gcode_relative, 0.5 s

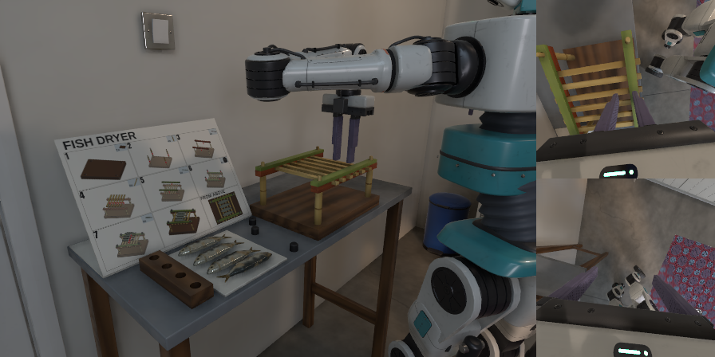R 340 -272 263, 0 0 -100, -77 -64 0, 128. L 284 286 172, 1 1 -100, -86 -52 -1, 32. Base. Camera -554 732 412, 92 -25 -31, -27 -96 0

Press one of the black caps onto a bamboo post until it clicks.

T2 G91 G1 X-5.2 Y40.0 Z6.3 A0.0 B0.1 C4.6 S31.8
